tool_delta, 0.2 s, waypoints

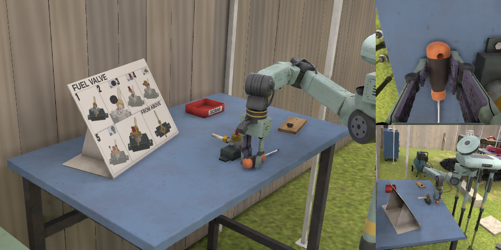R 225 610 1329, 0 100 0, -74 0 67, 32. Base. Camera 631, 1 35 94, 100 -3 0

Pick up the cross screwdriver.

R500500500500500500487 B500500500
